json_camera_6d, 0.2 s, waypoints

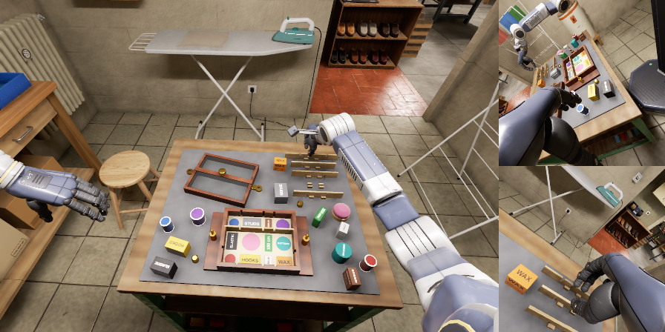R 207 -58 831, 1 60 80, 5 -80 60, 17, tips 15 31 124, 24 63 125, 6 63 125, -10 40 66, -21 39 60. L -397 116 549, 0 67 74, -100 4 -4, 96, tips 15 12 123, 21 -106 124, 4 -106 125, -13 -107 122, -28 -104 102. Base. Camera 696, 0 -67 -74
{"right": {"position": [0.207, -0.058, 0.831], "rotation": [-0.999, -0.036, 0.034, 0.049, -0.799, 0.599], "gripper": 0.017, "thumb": [0.015, 0.031, 0.124], "index": [0.024, 0.063, 0.125], "middle": [0.006, 0.063, 0.125], "ring": [-0.010, 0.040, 0.066], "little": [-0.021, 0.039, 0.060]}, "left": {"position": [-0.397, 0.116, 0.549], "rotation": [0.060, 0.741, -0.668, -0.998, 0.044, -0.040], "gripper": 0.096, "thumb": [0.015, 0.012, 0.123], "index": [0.021, -0.106, 0.124], "middle": [0.004, -0.106, 0.125], "ring": [-0.013, -0.107, 0.122], "little": [-0.028, -0.104, 0.102]}, "base": [0.000, 0.000, 0.000]}

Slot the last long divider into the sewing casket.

{"right": {"position": [0.235, -0.083, 0.860], "rotation": [-0.999, -0.038, 0.033, 0.050, -0.814, 0.578], "gripper": 0.016, "thumb": [0.015, 0.031, 0.124], "index": [0.024, 0.063, 0.125], "middle": [0.006, 0.063, 0.125], "ring": [-0.010, 0.041, 0.066], "little": [-0.021, 0.039, 0.060]}, "left": {"position": [-0.397, 0.116, 0.549], "rotation": [0.060, 0.741, -0.669, -0.998, 0.044, -0.040], "gripper": 0.096, "thumb": [0.015, 0.012, 0.123], "index": [0.021, -0.106, 0.124], "middle": [0.004, -0.106, 0.125], "ring": [-0.013, -0.107, 0.122], "little": [-0.028, -0.104, 0.102]}, "base": [0.000, 0.000, 0.000]}
